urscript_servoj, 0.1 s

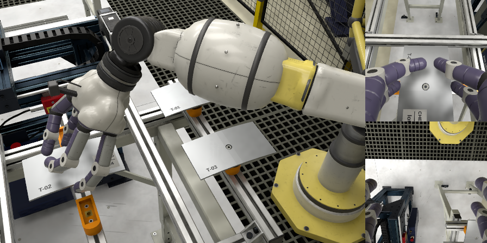R joints 132 10 -91 78 -51 103 126, 576 12 237, 0 0 -100, -59 81 0, 202, tips 29 -117 235, 29 116 235, -29 116 235, -29 -116 235. L joints -44 132 45 71 -89 67 -39, 933 769 123, 51 34 -79, 56 -83 0, 13, tips 29 27 230, 29 -12 226, -29 -69 234, -29 68 235. Torso joints 430. Camera 578 1228 783, 12 -68 -72, -98 -18 1
servoj([2.3031, 0.1778, -1.5932, 1.3612, -0.8940, 1.8063, 2.1978]) # right
rq_move(0) # right
set_thumb([0.029, -0.117, 0.235]) # right
set_index([0.029, 0.116, 0.235]) # right
set_middle([-0.029, 0.116, 0.235]) # right
set_ring([-0.029, -0.116, 0.235]) # right
servoj([-0.7592, 2.3037, 0.7897, 1.2332, -1.5574, 1.1704, -0.6761]) # left
rq_move(238) # left
set_thumb([0.029, 0.027, 0.230]) # left
set_index([0.029, -0.012, 0.226]) # left
set_middle([-0.029, -0.069, 0.234]) # left
set_ring([-0.029, 0.068, 0.235]) # left
set_torso([0.430])

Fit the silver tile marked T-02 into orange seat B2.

servoj([2.3038, 0.1799, -1.5919, 1.3633, -0.8935, 1.8045, 2.1989]) # right
servoj([-0.8023, 2.3842, 0.8107, 1.1879, -1.5388, 1.1696, -0.6415]) # left
set_thumb([0.029, 0.027, 0.229]) # left
set_index([0.029, -0.011, 0.226]) # left
set_middle([-0.029, -0.040, 0.231]) # left
set_ring([-0.029, 0.038, 0.231]) # left
set_torso([0.429])
